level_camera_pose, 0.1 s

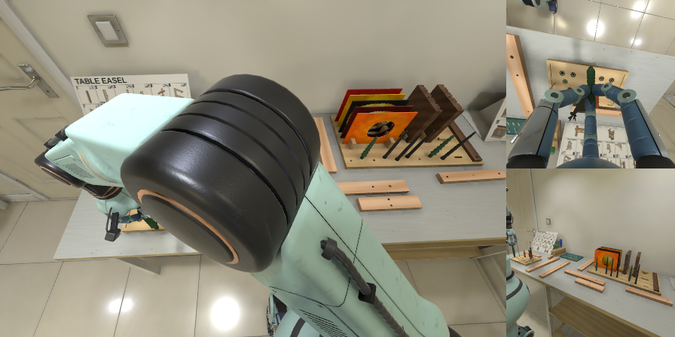R -296 544 213, -1 100 1, -95 -1 31, 6, tips 0 -9 145, 9 5 145, -11 6 145. Base. Camera 742, 0 84 55, 100 0 0
R426636303499600501405499531006t500500500i500500500m500500500 B500500500

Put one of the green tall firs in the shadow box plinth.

R415638306498600501405498531000t500513493i481491487m518490488
